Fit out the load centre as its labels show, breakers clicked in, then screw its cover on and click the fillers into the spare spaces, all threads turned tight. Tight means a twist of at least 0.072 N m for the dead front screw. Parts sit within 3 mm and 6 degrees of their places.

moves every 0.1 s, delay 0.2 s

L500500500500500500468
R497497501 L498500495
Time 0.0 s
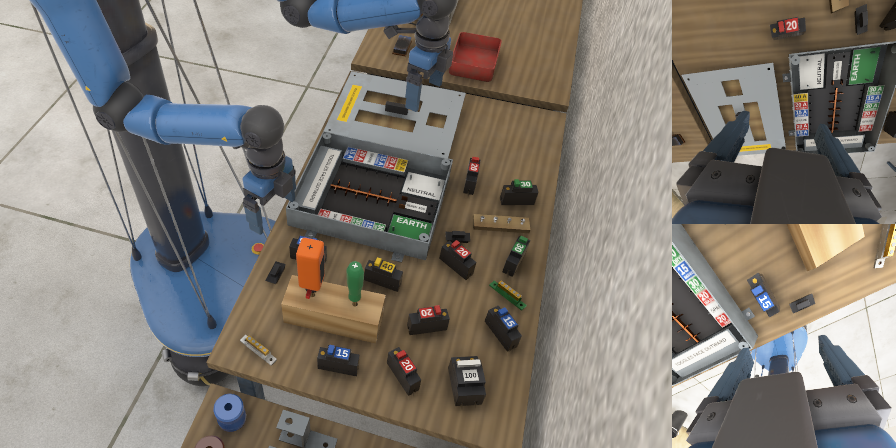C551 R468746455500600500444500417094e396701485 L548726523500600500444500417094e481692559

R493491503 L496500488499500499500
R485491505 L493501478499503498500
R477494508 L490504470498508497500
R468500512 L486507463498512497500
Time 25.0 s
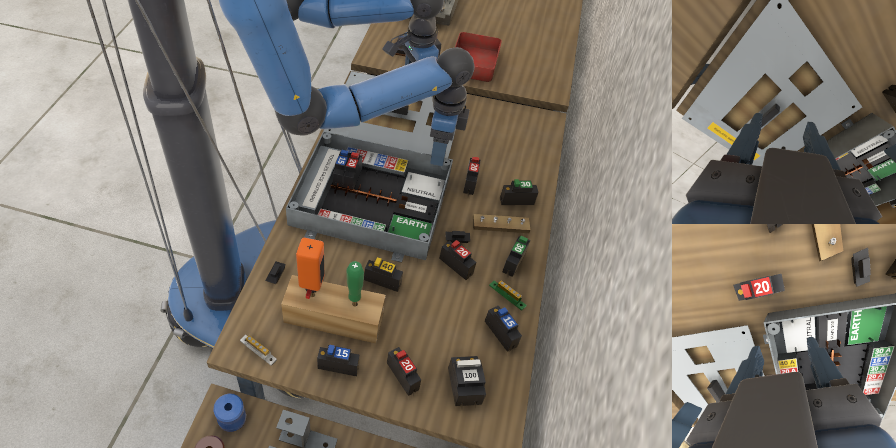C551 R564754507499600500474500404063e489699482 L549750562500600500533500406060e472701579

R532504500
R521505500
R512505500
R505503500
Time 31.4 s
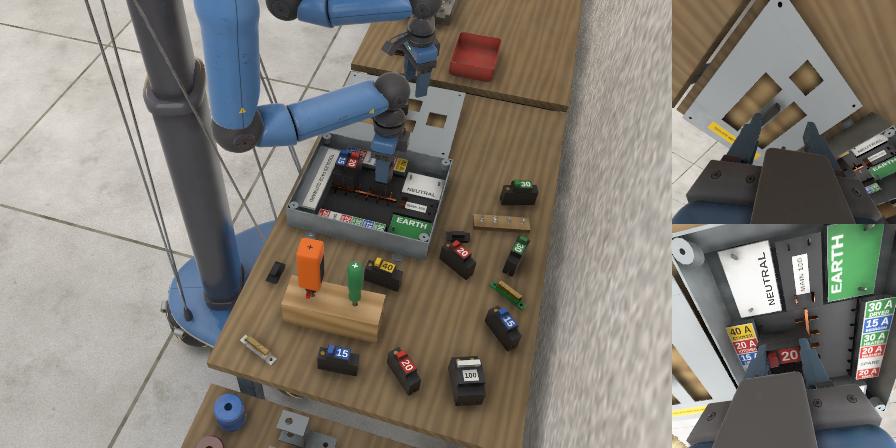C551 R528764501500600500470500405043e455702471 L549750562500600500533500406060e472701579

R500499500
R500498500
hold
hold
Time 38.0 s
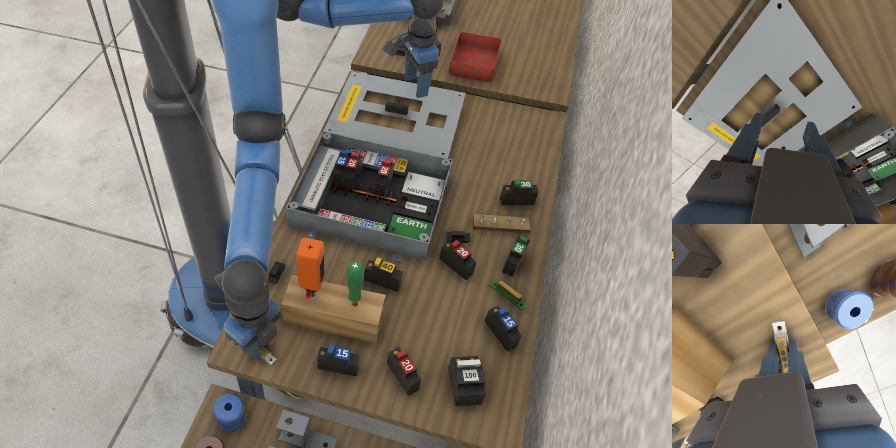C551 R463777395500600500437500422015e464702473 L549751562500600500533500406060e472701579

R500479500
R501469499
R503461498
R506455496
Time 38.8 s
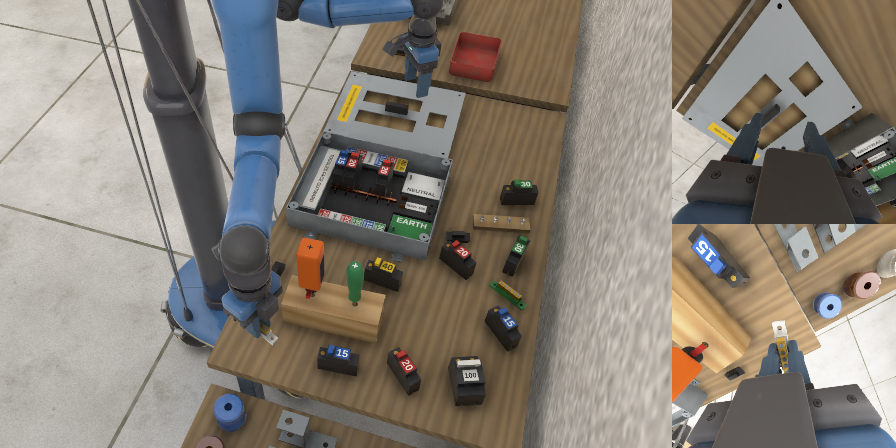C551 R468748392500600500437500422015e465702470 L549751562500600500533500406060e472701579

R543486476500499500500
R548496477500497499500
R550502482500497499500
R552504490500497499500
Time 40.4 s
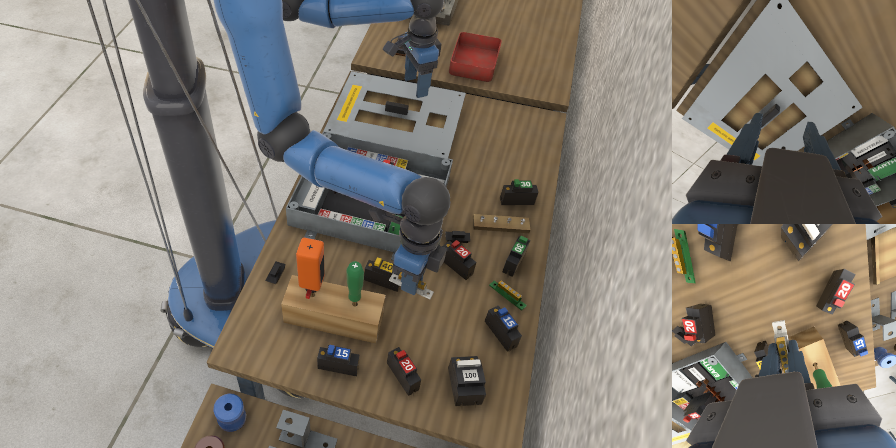C551 R538746418499600499453499412015e476701466 L549751562500600500533500406060e472701579

R514502553500496500500
R513502553500496500500
R511503553501496500500
R510502553501496500500
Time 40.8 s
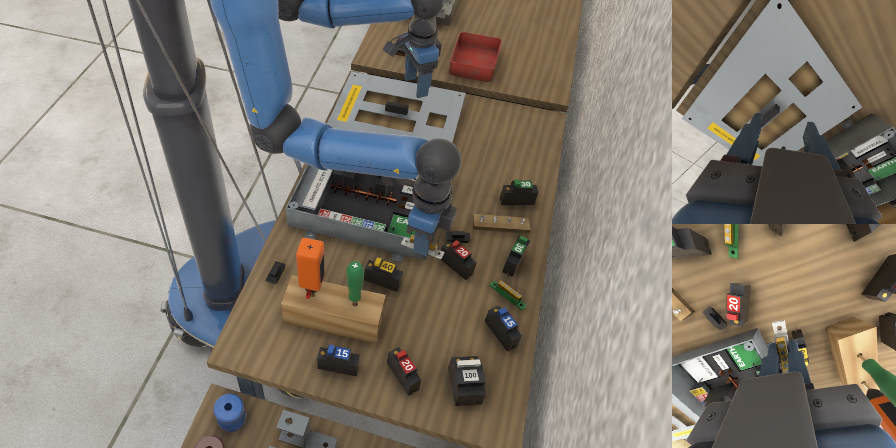C551 R544748441500600499458499409015e472702472 L549751562500600500533500406060e472701579

R509502553501496500500
R508502554501496500500
R508503554501497499500
R507505553501497499500
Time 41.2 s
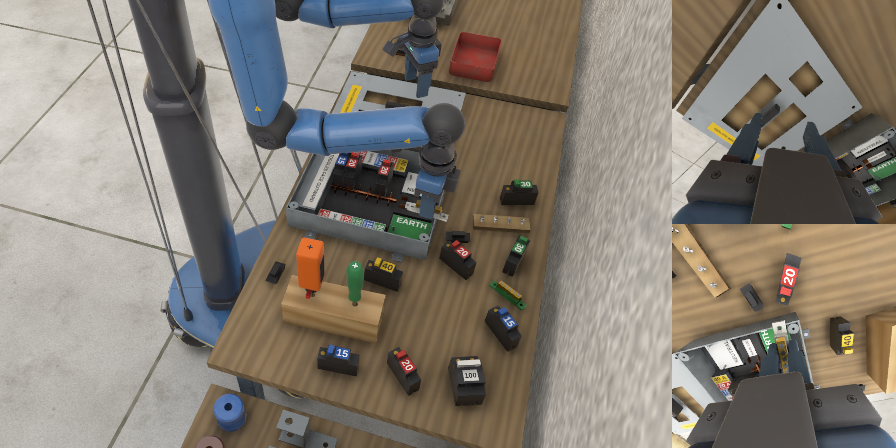C551 R548749465500600499464499407015e470702474 L549751562500600500533500406060e472701579

R506507553501497500500
R506510553501497500500
R505514550501497500500
R504519541501498500500
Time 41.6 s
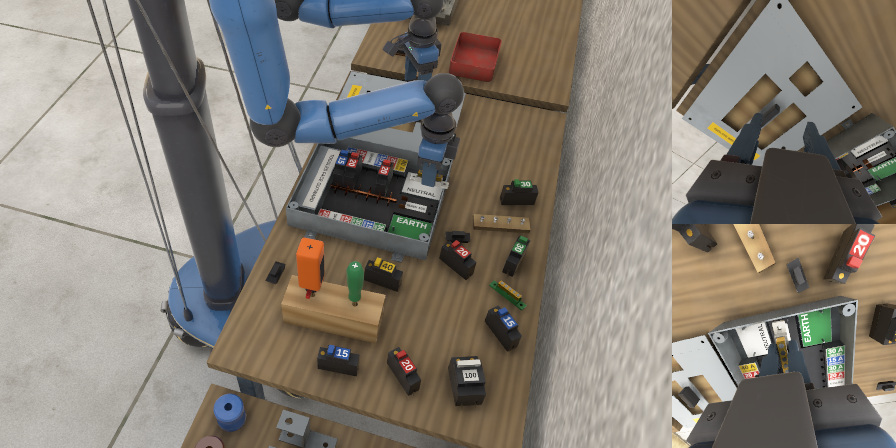C551 R551752489500600499468499405015e473702476 L549751562500600500533500406060e472701579

R503522532
R502521520501499500500
R500518509
R500510502
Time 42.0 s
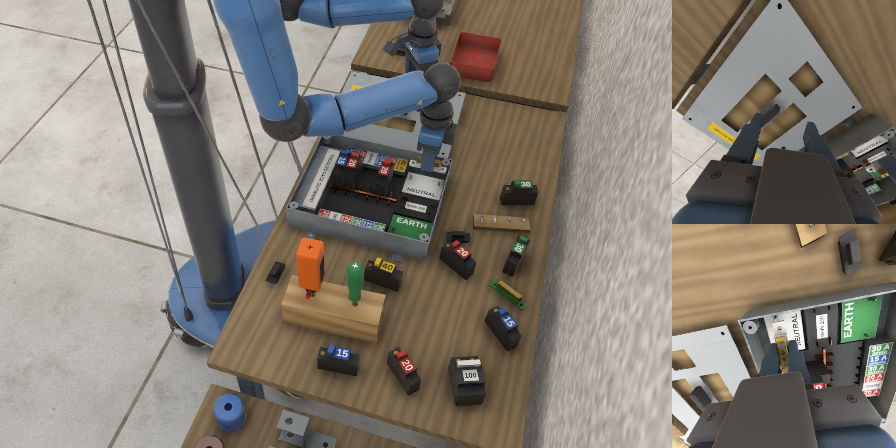C551 R553761503500600500470500405015e477701479 L549751562500600500533500406060e472701579

R500503500
hold
hold
R500499500
hold
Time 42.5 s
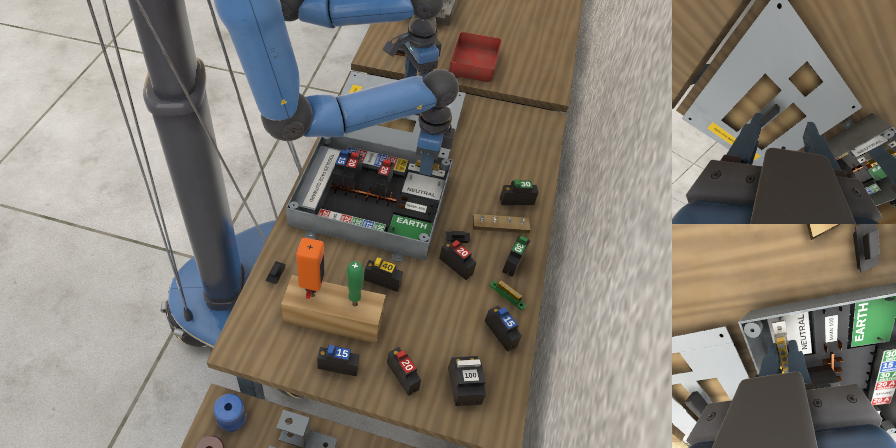C551 R553764504500600500470500404015e477701479 L549751562500600500533500406060e472701579

hold
R500502500
R500505500
R500510500
R500514500
R500515500
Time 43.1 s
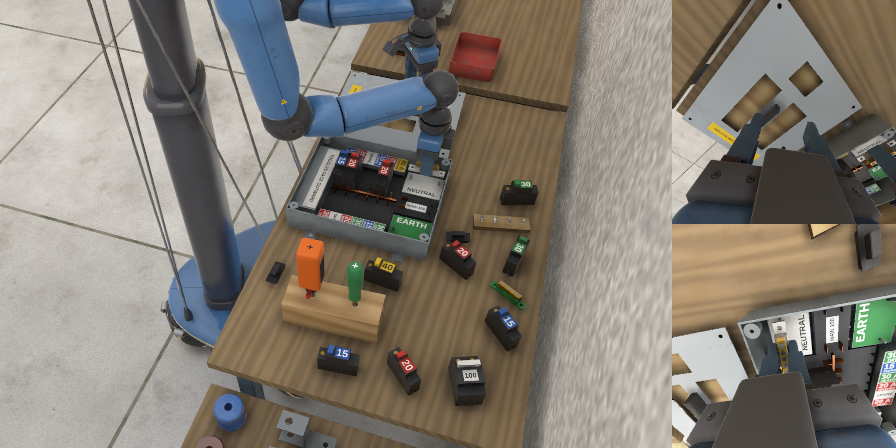C551 R553766504500600500470500404015e477701479 L549751562500600500533500406060e472701579

R500512500
R500509500
R499508500
R499506500
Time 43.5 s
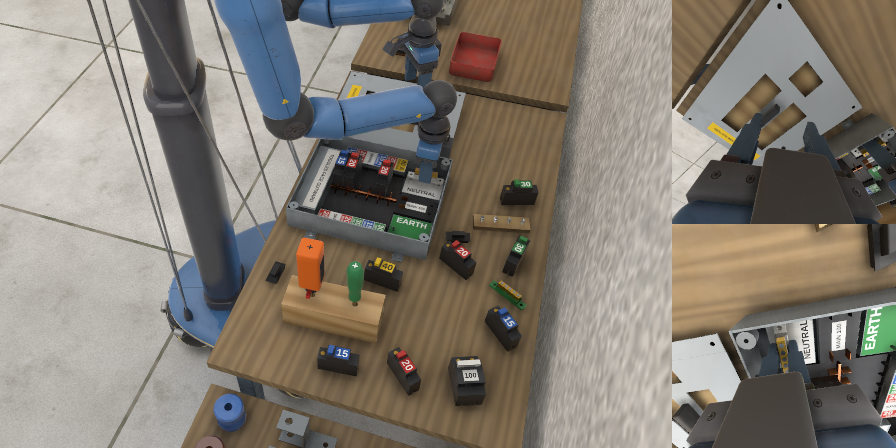C551 R553772504500600500470500404015e478701479 L549751562500600500533500406060e472701579

R500503500499500500500
R500501500
hold
hold
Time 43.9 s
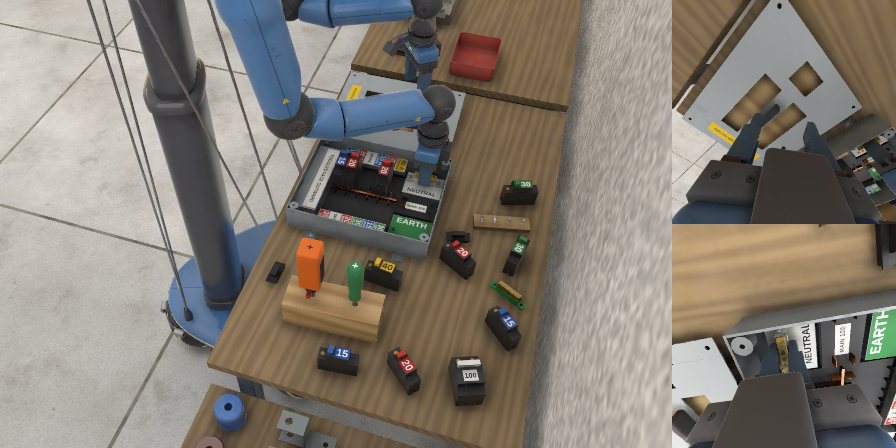C551 R553774504500600499470499404015e478701479 L549750562500600500533500406060e472701579

R500502500500500499517
hold
hold
hold
hold
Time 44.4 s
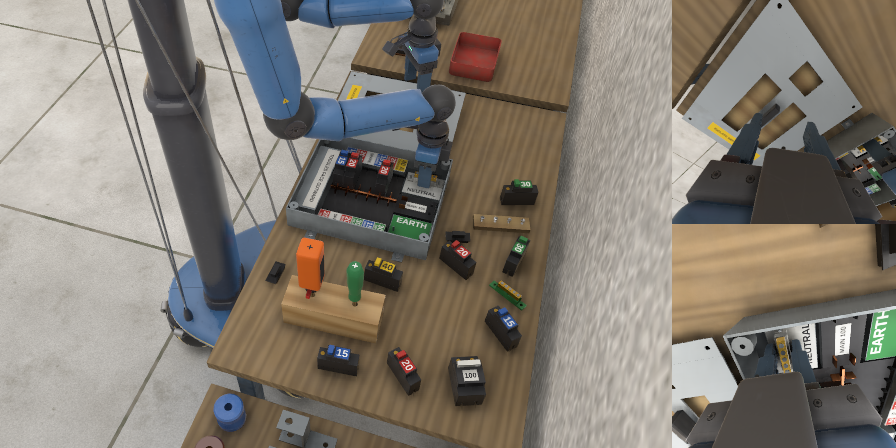C551 R553774504500600500470500404032e478701479 L549751562500600500533500406060e472701579

R500499500
R499495500
R499487500
R500478498500505500530
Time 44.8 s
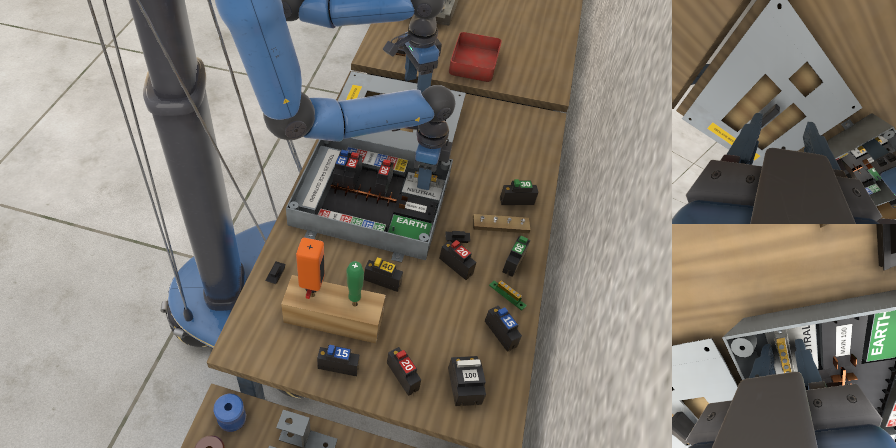C551 R553774504500600499470500404032e478701479 L549751562500600500533500406060e472701579

R500470496500513500500
R498468489500521500500
R497470479500528500500
R496475470500532501500
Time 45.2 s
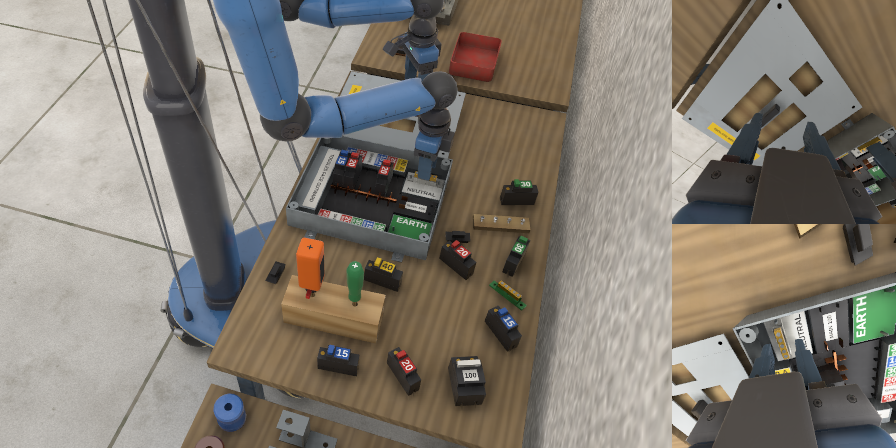C551 R552761502501600500453500412034e476702478 L549751562500600500533500406060e472701579

R496482466500533500500
R496488465500533500500
R497493465500532500500
R498497464500532500500
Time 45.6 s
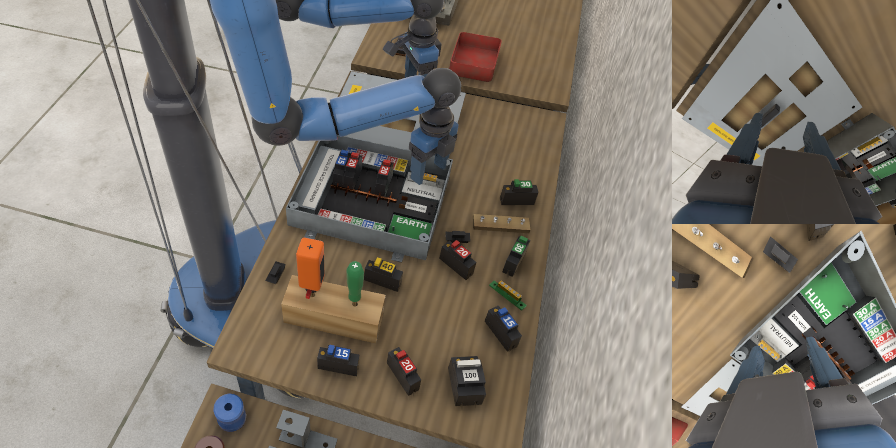C551 R551753487500600500416500445062e472702476 L549751562500600500533500406060e472701579

R499499465500532500500
R500500465499532500500
R502500465499532500500
R504501465500532500500
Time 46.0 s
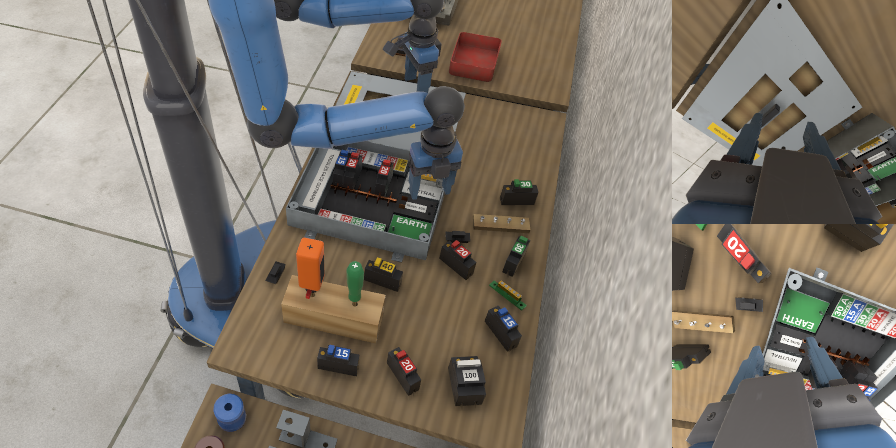C551 R550752471500600500400500492062e471702474 L549751562500600500533500406060e472701579

R507502464500532500500
R511504465499531500500
R515505466499531500500
R519505471500528500500
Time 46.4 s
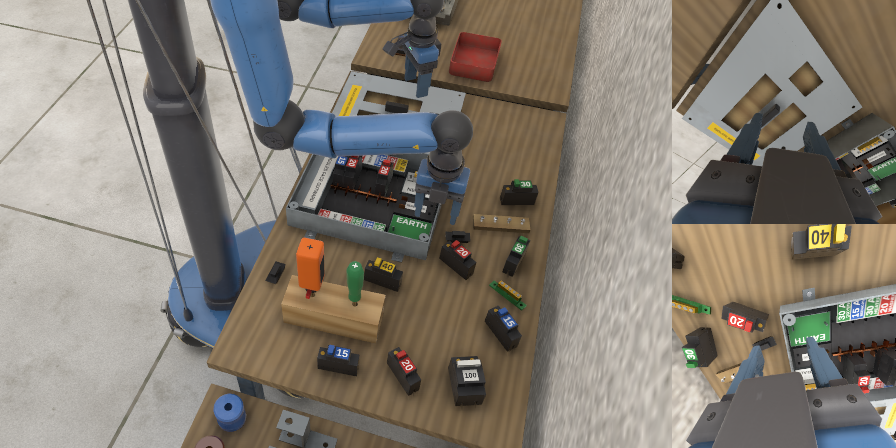C551 R554753456500600500409500541062e476702472 L549751562500600500533500406060e472701579

R522506480500523500500
R520505488499517500500
R515504494499511499500
R509502498500507499500
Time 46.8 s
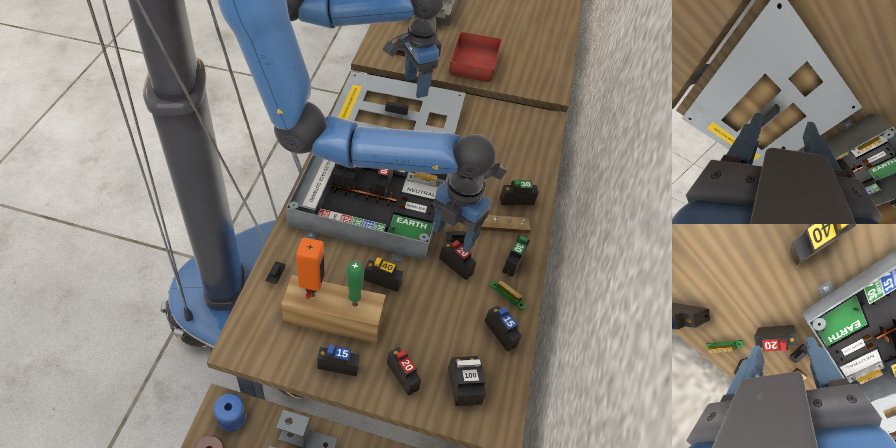C551 R562756446499600500429500571062e486699468 L549751562500600500533500406060e472701579

hold
R501499500
hold
hold
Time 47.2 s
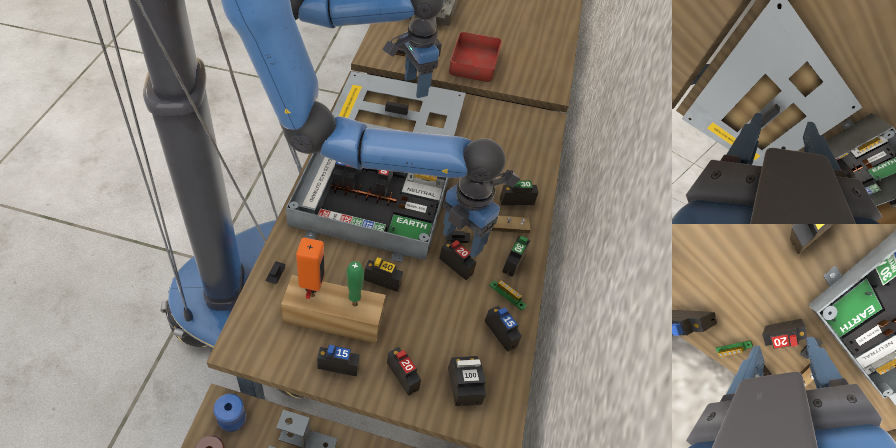C551 R565756445500600500434500575062e488699468 L549751562500600500533500406060e472701579

hold
R500506501
R500513502500499500500
R499517502
R500518500
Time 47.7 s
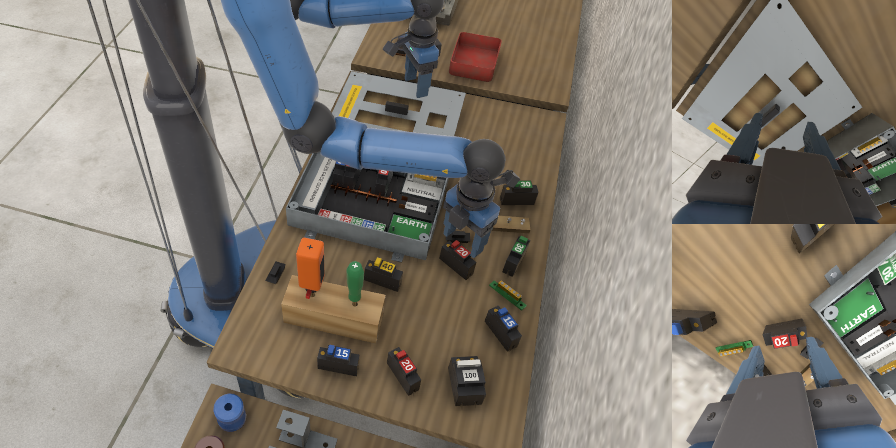C551 R565759446500600500434500575062e488699468 L549751562500600500533500406060e472701579

R500516500
R500511500500500500460
R500506500500500500460
R500503500500500500460
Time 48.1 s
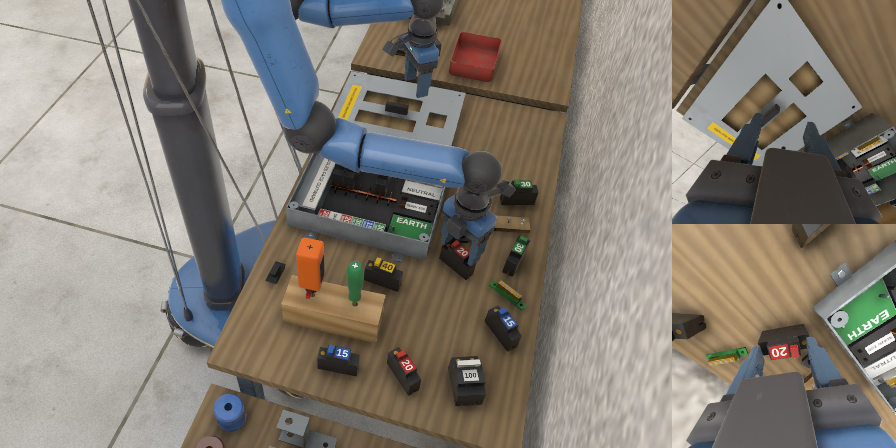C551 R565766446500600500433500575062e489699468 L549751562500600500533500406060e472701579

hold
hold
R499500500500500500460
R499500500500500500490
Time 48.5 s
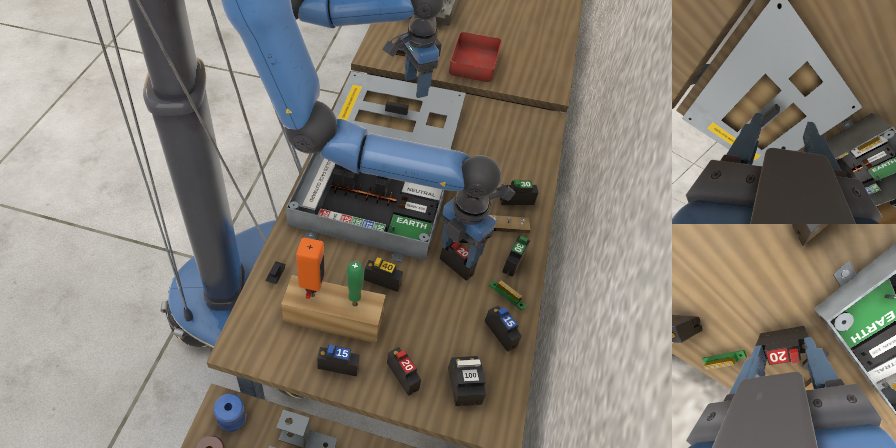C551 R565767446500600500433500575044e489699468 L549751562500600500533500406060e472701579

R500500500500500500490
R500500500500500500490
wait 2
R500491500500497500500
R499482500500493500500
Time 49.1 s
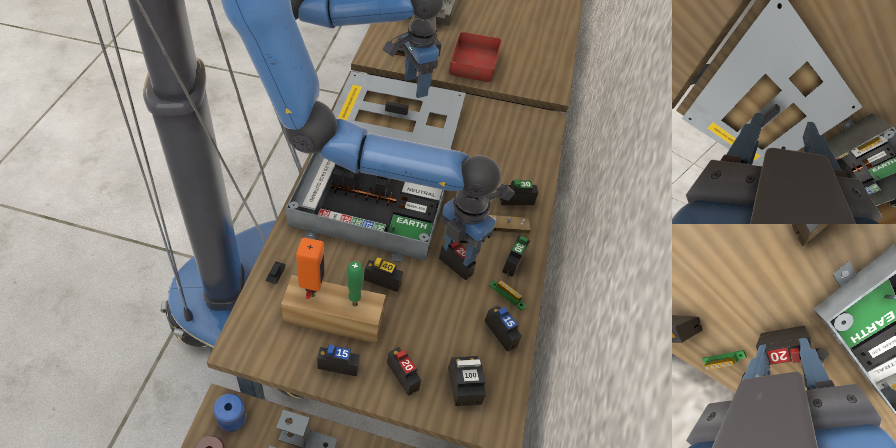C551 R565767446500600500433500575043e489699468 L549751562500600500533500406060e472701579

R498474502500487500500
R495467504500481500500
R490464507500475500500
R484465512500471500500
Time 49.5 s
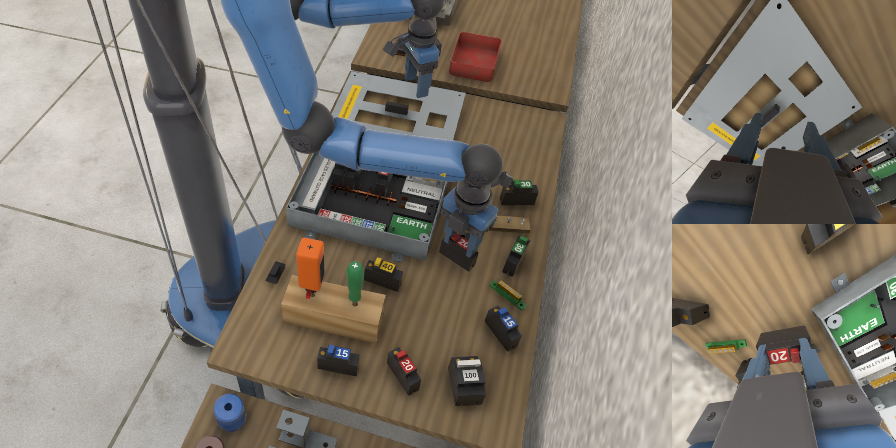C551 R564756447500600500420500560043e487699468 L549751562500600500533500406060e472701579

R477471517500469501500
R472480520500469501500
R470490521500469500500
R469497522500468500500
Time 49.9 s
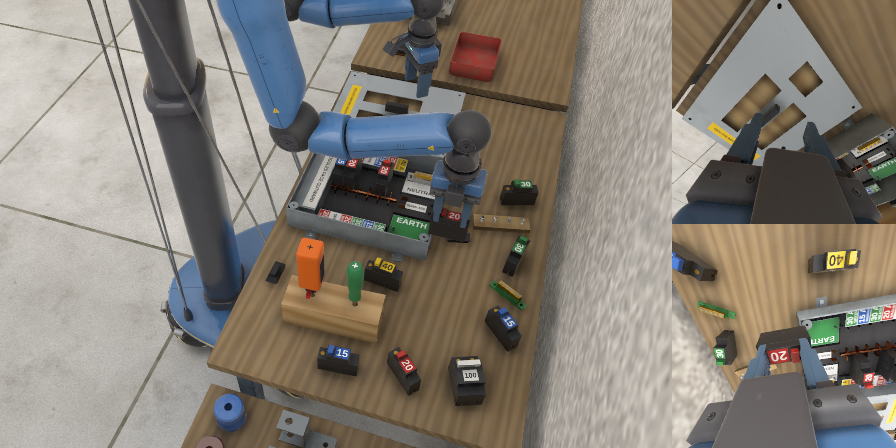C551 R555744453500600500402500518043e478701471 L549751562500600500533500406060e472701579

R468500523500468501500
R468501522500469501500
R469502522500469500500
R469503523500469500500
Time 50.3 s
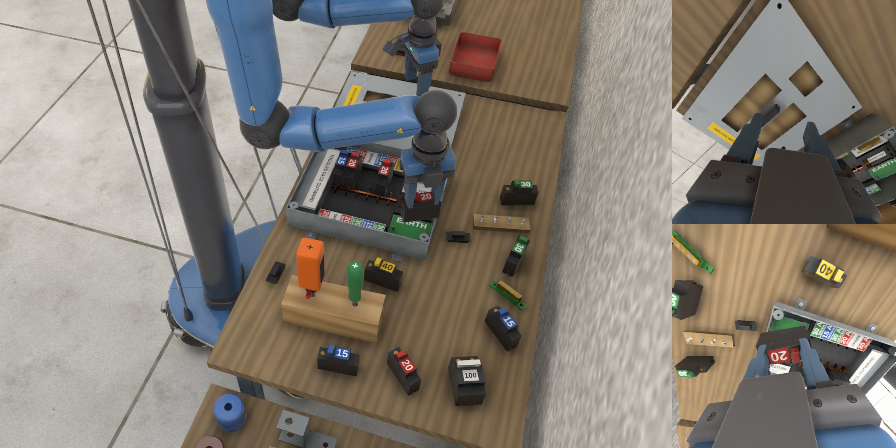C551 R540743463500600499405500469043e463702475 L549751562500600500533500406060e472701579

R468502523500469501500
R467502524500468501500
R467502524501469500500
R467501523501472500500
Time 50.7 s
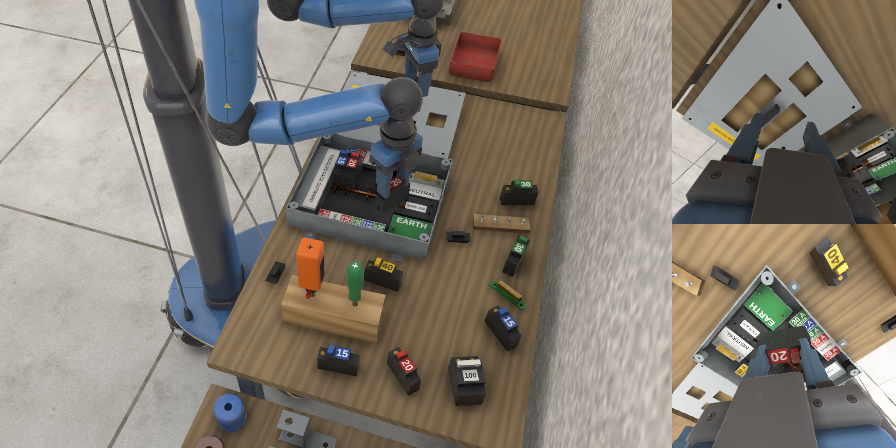C551 R526744474500600499431499428043e448701475 L549751562500600500533500406060e472701579

R470501521500476501500
R475500518500480501500
R482500513501486500500
R489500508501492500500
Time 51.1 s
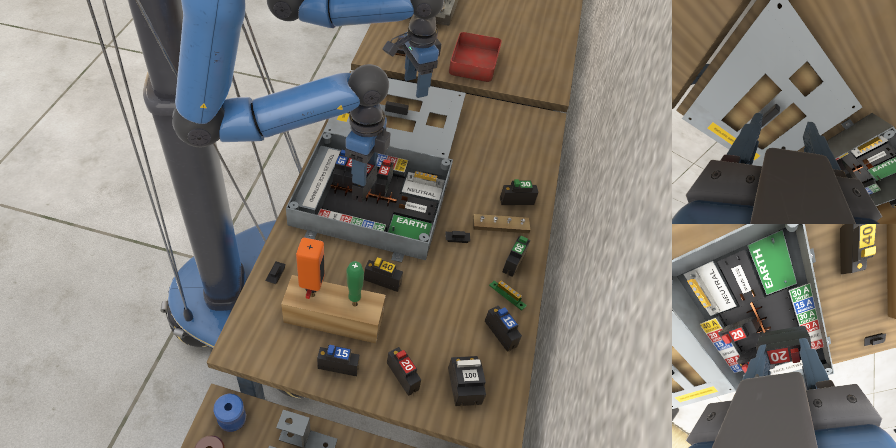C551 R513745483500600499463499407043e435697469 L549751562500600500533500406060e472701579

R495500504500496500500
hold
hold
hold
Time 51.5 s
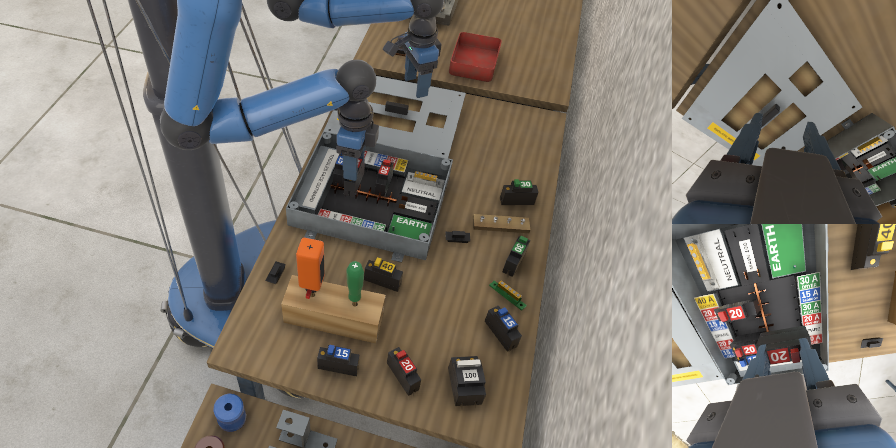C551 R510745485500600500471500404043e433696467 L549751562500600500533500406060e472701579

hold
R499503500
R499507501
R500516501
R500524500500501500500
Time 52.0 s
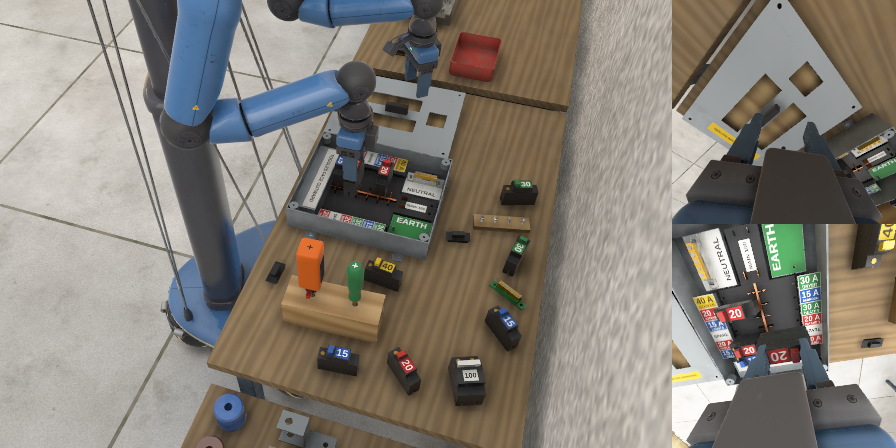C551 R510746485500600500470500404043e432696467 L549751562500600500533500406060e472701579

R500528499
R500527500
R500521500
R500515500
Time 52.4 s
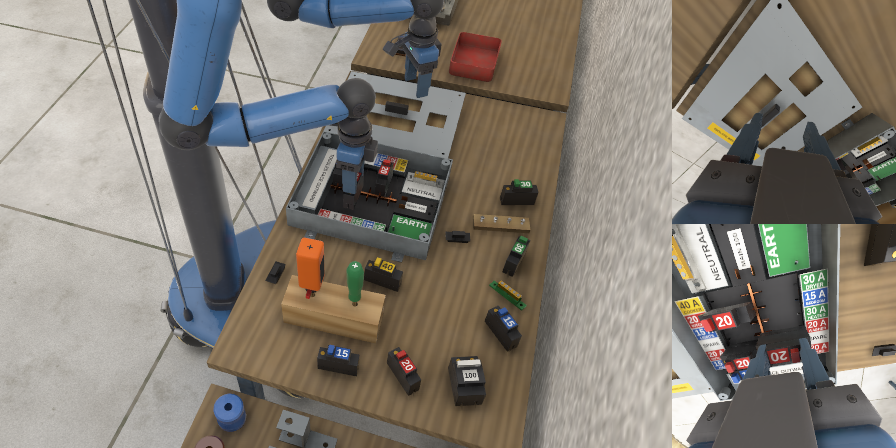C551 R510758485500600500470500405043e432696467 L549751562500600500533500406060e472701579

R500512500
R500511500
R500510500
R500512500
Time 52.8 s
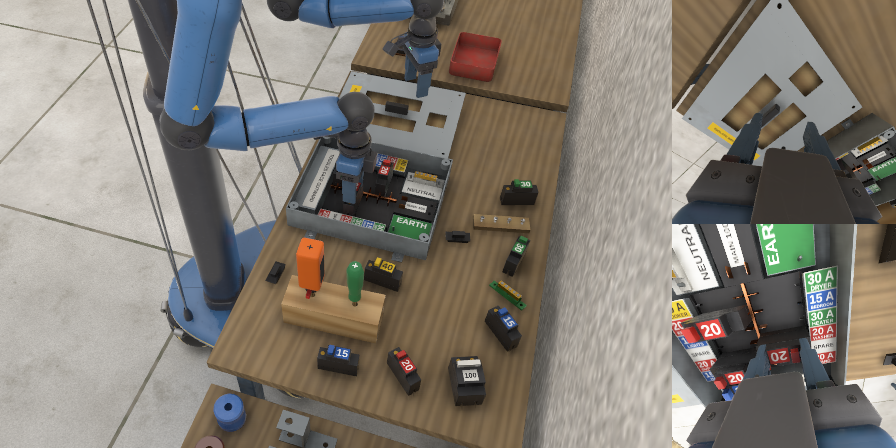C551 R510764485500600500470500405043e432696467 L549750562500600500533500406060e472701579

R500513500
R500512500
R500506500
R500499500
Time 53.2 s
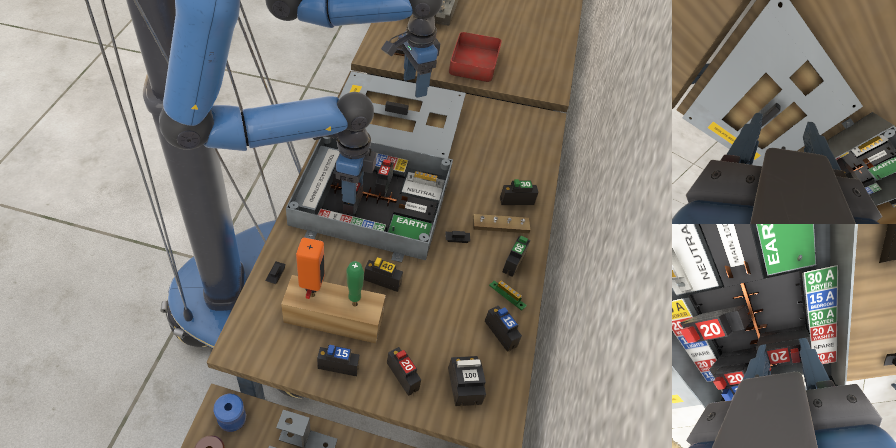C551 R510764485500600500470500405043e433696467 L549750562500600500533500406060e472701579

R500498500
hold
hold
hold
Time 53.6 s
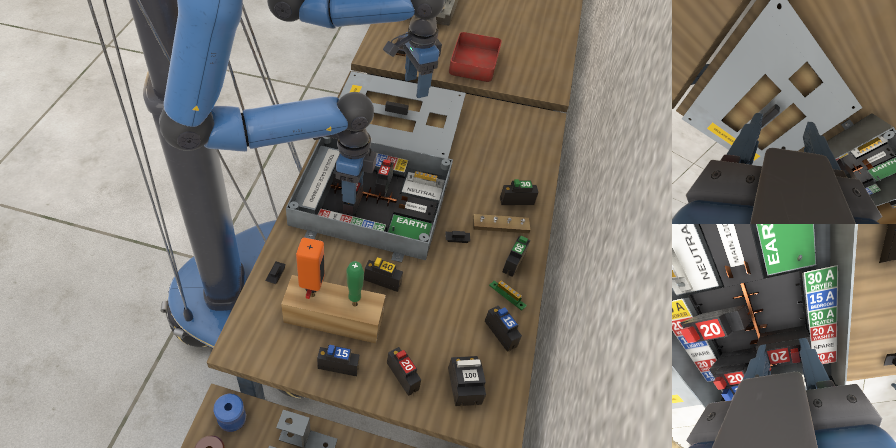C551 R510764485500600500470500405043e432696466 L550751562500600500533500406060e472702579

R500498500500500500517
hold
hold
hold
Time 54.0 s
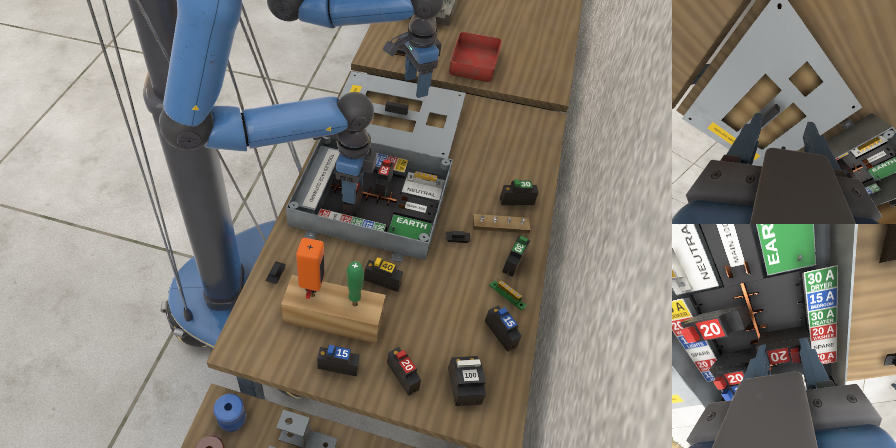C551 R510764485500600500470500405043e432696467 L549751562500600500533500406060e472701579

hold
hold
R500499500
R500492500
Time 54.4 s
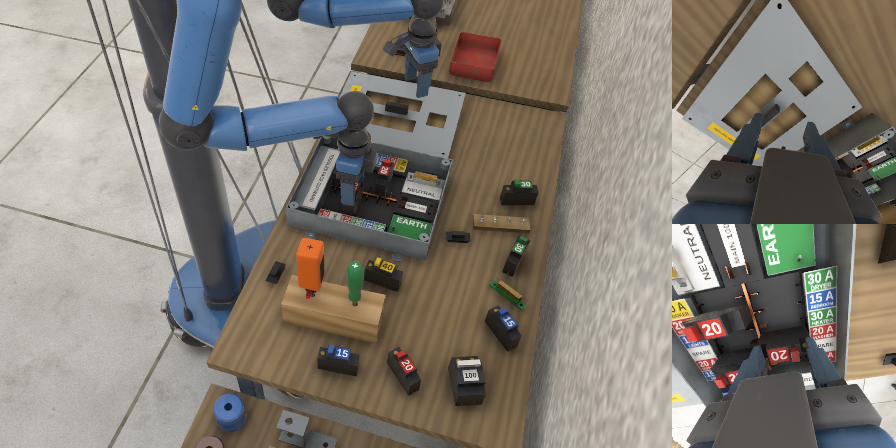C551 R510763485500600500470500405060e432696467 L549750562500600500533500406060e472701579

R501484499500499501500
R504480492500497501500
R508479482500494500503
R514485470500490500500
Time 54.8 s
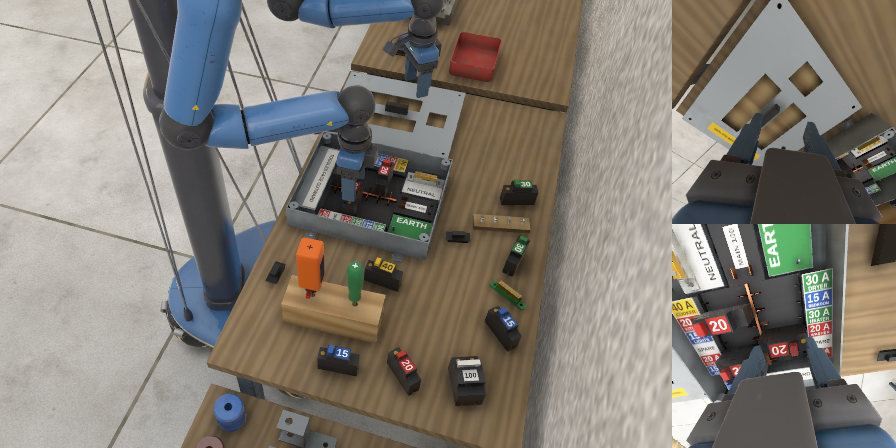C551 R511757484500600500472500404060e432696468 L549751562500600500533500406060e472701579

R520492459500486500500
R522497454500483500500
R522499453499481500503
R521500452499480500500
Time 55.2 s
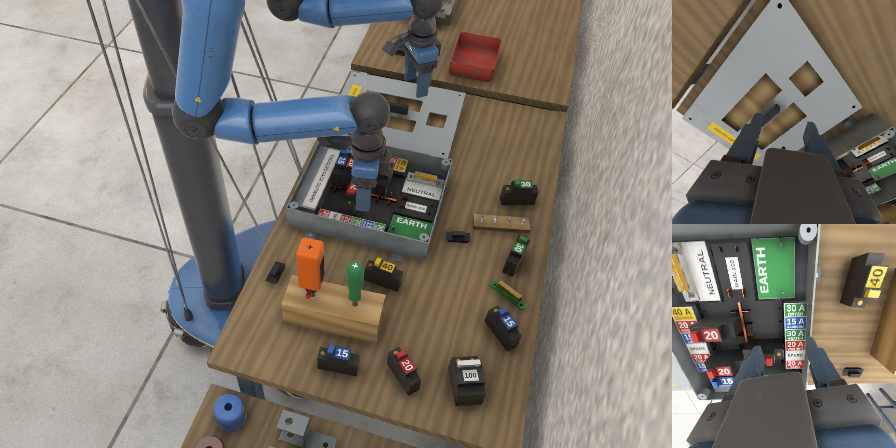C551 R518752468500600501492501400063e439699478 L549750562500600500533500406060e472701579

R520501451499480500500
R519502451499479500500
R517502451499479500500
R516501451499479500500
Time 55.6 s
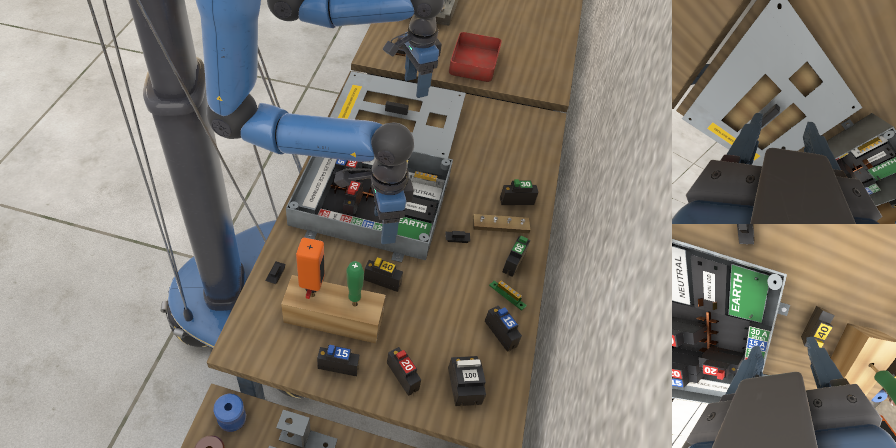C551 R527753446500600501523501403063e455702479 L549751562500600500533500406060e472701579

R514502450499478500500
R512502449499478500500
R509502449499478500500
R504503449499478500500
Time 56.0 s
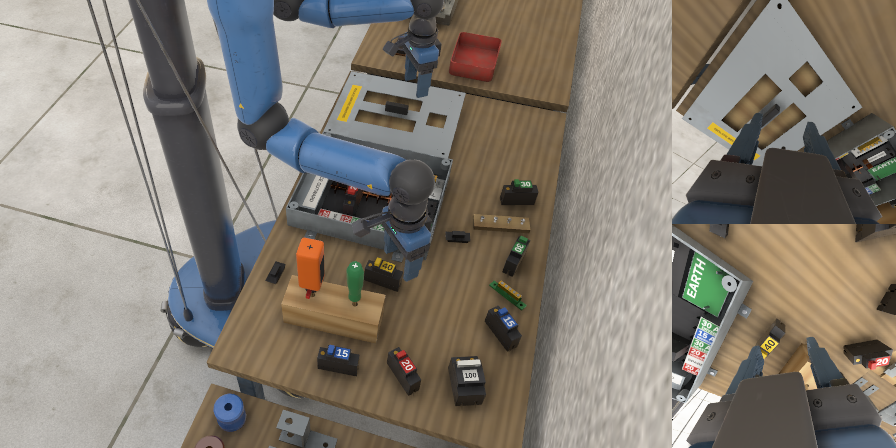C551 R534754424500600501553501415063e470702471 L549751562500600500533500406060e472701579

R499503449499478500500
R492503451499479500500
R484503453499479500500
R473503459499480500500
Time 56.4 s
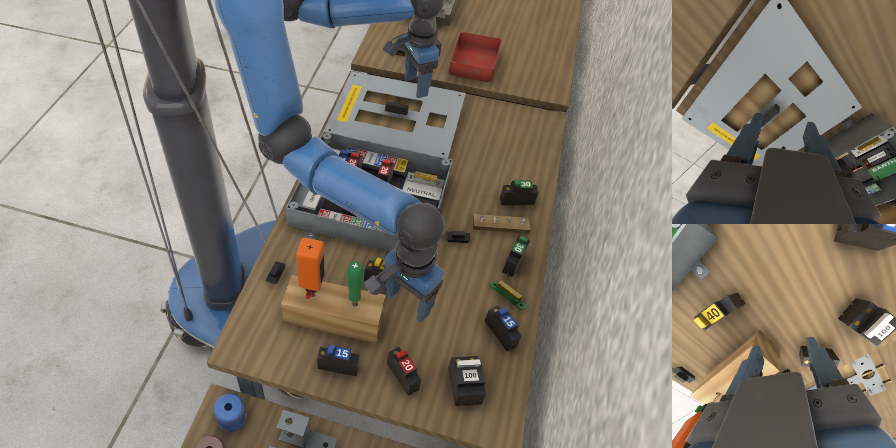C551 R533755402500600501578500437063e479700459 L549751562500600500533500406060e472701579

R463502468499481500500
R457502479500482500500
R455502487500483500500
R460501494499486501500
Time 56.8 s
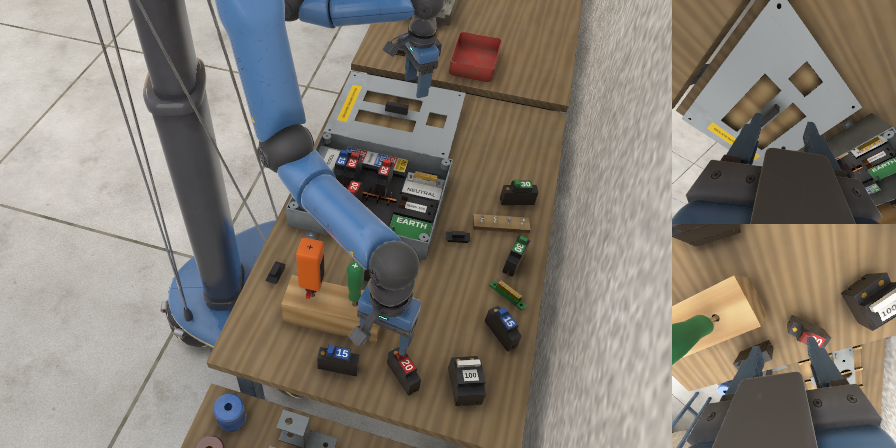C551 R518756387500600501593500463063e476699455 L549751562500600500533500406060e472701579

R467500498499489501500
R477500501500493501500
R486500501500496500500
R493500500
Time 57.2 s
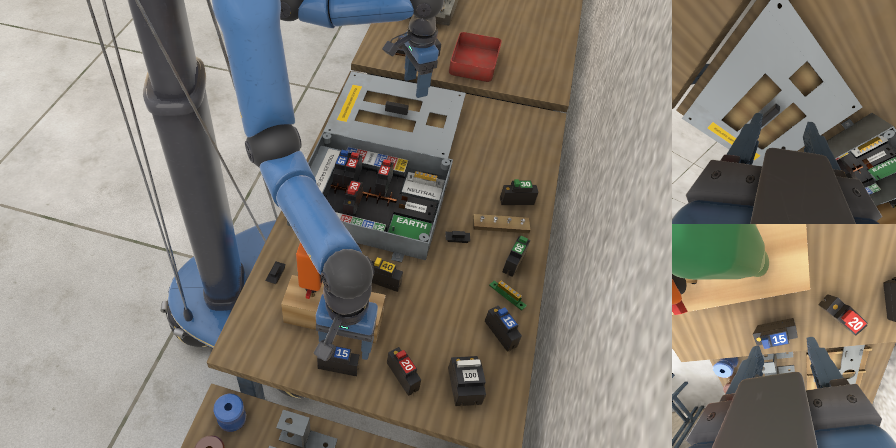C551 R503756385500600500598500479063e472700458 L549751562500600500533500406060e472701579

R498500500
hold
hold
hold
R501506500
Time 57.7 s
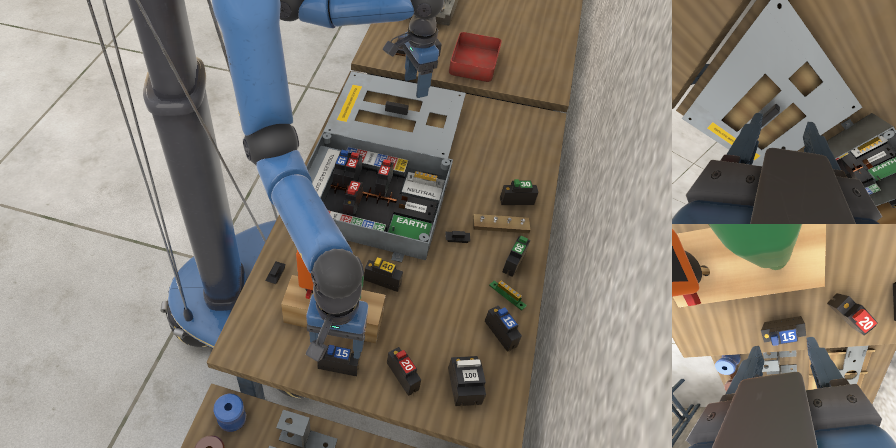C551 R502757385500600500598500481063e471701459 L549751562500600500533500406060e472701579

R501513501500501500500
R501517501
R500519500
R500516500
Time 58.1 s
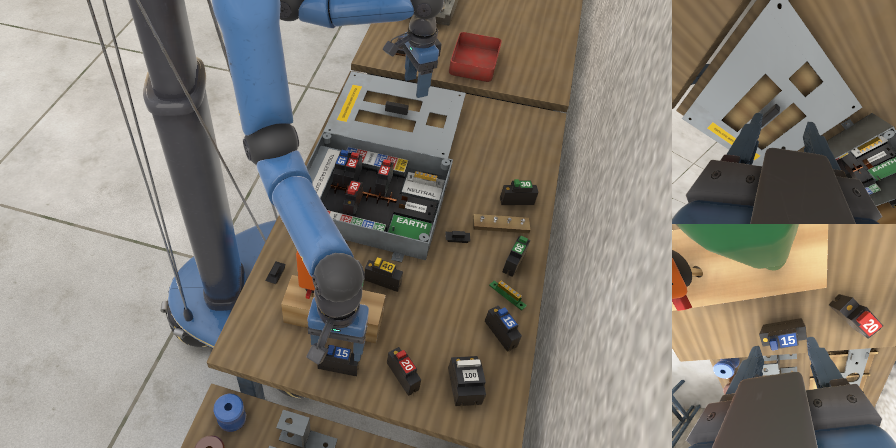C551 R502762386500600500598500480063e471701459 L549751562500600500533500406060e472701579

R500511500499500500460
R500506500500500500460
R500502500500500500460
R500500500500500500460
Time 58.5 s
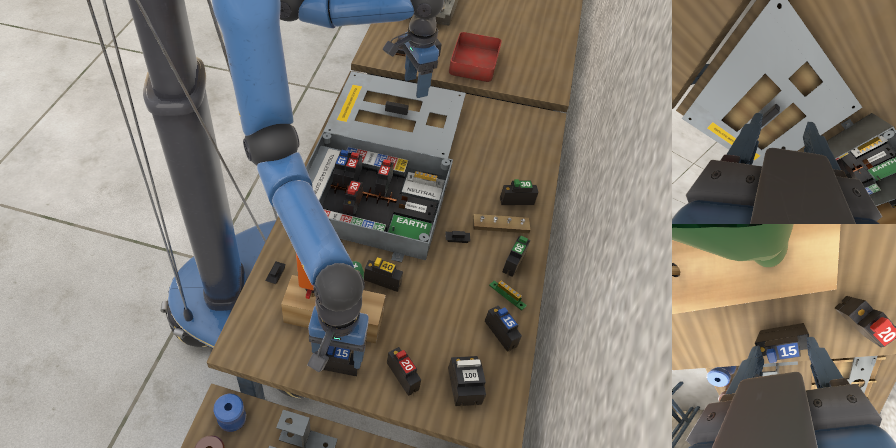C551 R502767385500600500598500480059e471701459 L549751562500600500533500406060e472701579

R500500501500500500460
R499500501500500500490
R499500500500500500490
R500500500500500500490
R500500500
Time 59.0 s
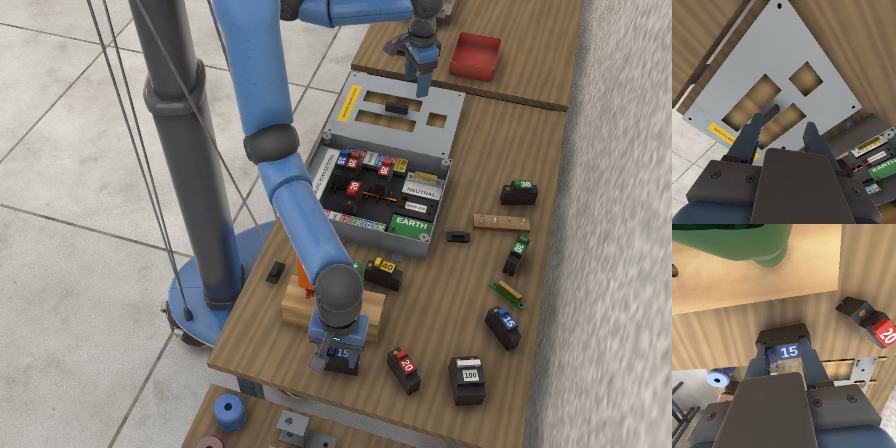C551 R502767386500600500598500480043e471701459 L549751562500600500533500406060e472701579

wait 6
R499500500
hold
hold
hold
R500491500500502500500
R501481500500503500500
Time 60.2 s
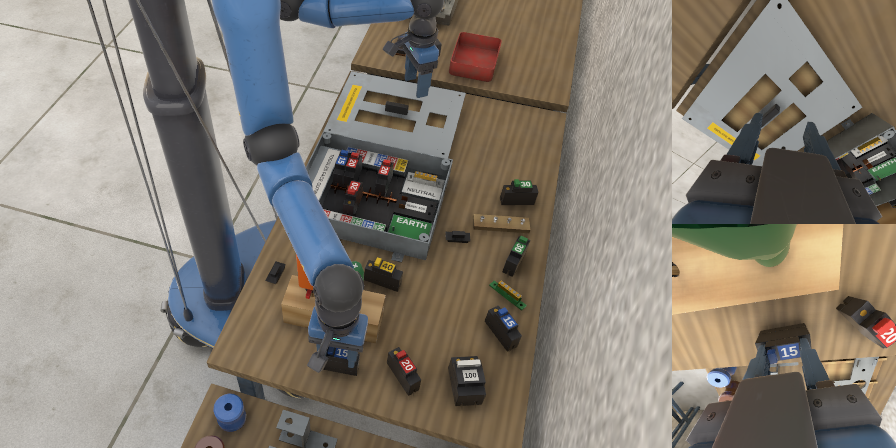C551 R502767385500600500598500480043e471701459 L549751562500600500533500406060e472701579

R503471500500506500500
R507464502500509500500
R517460505500512500500
R528461509500514500500
